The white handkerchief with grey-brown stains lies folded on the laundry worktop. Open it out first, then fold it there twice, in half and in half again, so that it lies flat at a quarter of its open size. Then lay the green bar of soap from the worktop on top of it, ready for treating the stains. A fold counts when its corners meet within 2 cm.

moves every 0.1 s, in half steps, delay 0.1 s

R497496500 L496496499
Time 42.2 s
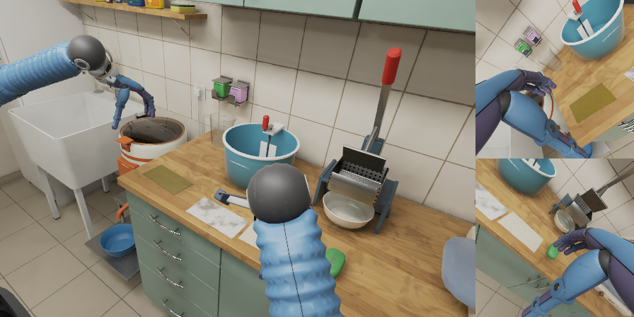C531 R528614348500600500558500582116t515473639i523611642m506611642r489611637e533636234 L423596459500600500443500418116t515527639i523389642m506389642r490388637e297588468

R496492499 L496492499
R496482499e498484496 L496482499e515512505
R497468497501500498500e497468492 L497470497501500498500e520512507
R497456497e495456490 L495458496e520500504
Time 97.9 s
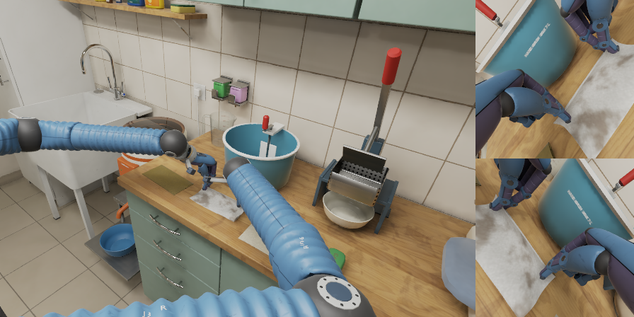C531 R512661441503600508529492595000t517534644i515546644m506538569r491536557e531586296 L481661463507600505421509439000t517470644i515457643m507462566r490464558e334613456

R500498503t498487501i500516499m500498506r500497507 L499498504t497509500i498482500m500502508r501503510
R500498503t498485501i500517499m500497510r500496509 L500498503t497512499i499481499m500502511r500501508
Rt498486500i500516500m500496507r500499507 L500496503t498511499i499484500r500501506
R499496502t498494500i500505500m500498505r500499505 Lt498505500i499494500m500500507r500501504
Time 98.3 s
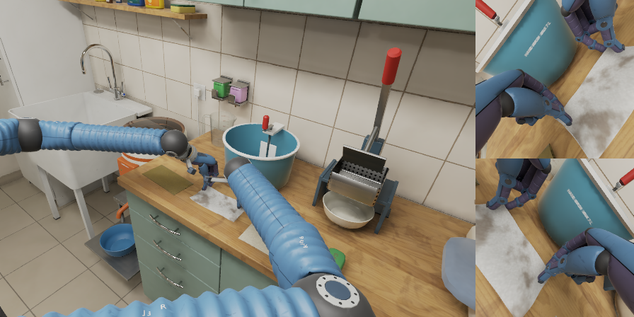C531 R513661442503600508529492595008t517524645i515559643m506535574r491532565e531586296 L482661464507600505421508439008t516477645i515441643m506465573r491467567e335613456

R499496502i500501500m500500503 L499496502i499499500m500500503
Ri500499500 Li500501500m500500503
hold
Rm501501503
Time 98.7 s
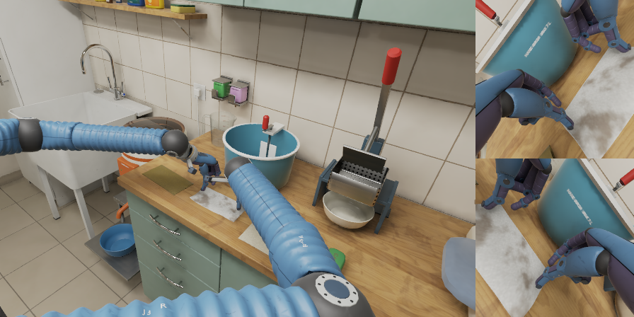C531 R513661442503600508529492595015t516519645i515564642m506534577r491531570e531586297 L482661464507600505421509439015t516481645i515436642m506466578r492468571e335613456

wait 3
L496496499
hold
R497496497 L496496499
Lt499500499m500499503
Rt498500499m500501503
hold
R497482500t498495499i500504500e499490507 L498482499
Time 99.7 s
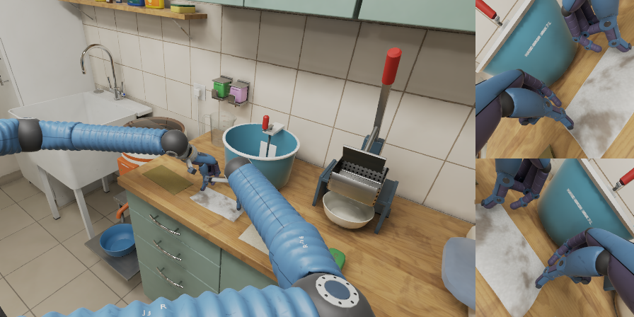C531 R513661442503600508529492595015t517519645i515564642m506534578r491531570e531586296 L482661464507600505421509439014t516480644i515436642m506466579r492468571e335613456

R497458500t498491499i500508500m500500503e501478508 L498458499
R501440493t499488498i500510500 L497444497502506501500
R506444481500498500500t499487498i500511500 L498452493500516503500e503470508
R515454471499496502500t499486498i500510500 L501470490500526503500
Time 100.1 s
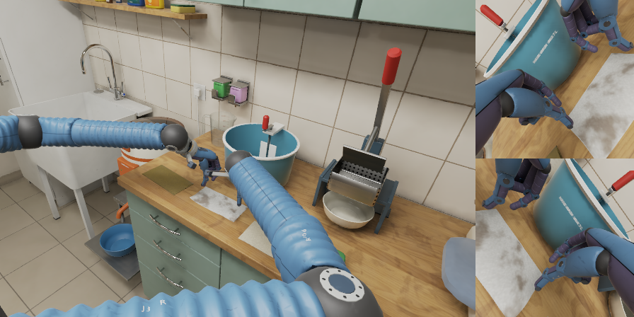C531 R513655442503600508529492595024t517514644i515572642m506534580r491531570e531582296 L482655464507600505420509440013t516479644i515436642m506465579r492468571e335610457

R523470464497494500500t498486497i500510500 L501486490500534503500
R524482460497494500500t498487498i500510500m501500500 L499500489499538504500
R524482460497494500500t499487498i500511500 L501502487499538504500
R524480460496492502500t499488501i500511500m500500499 L501502487499538504500
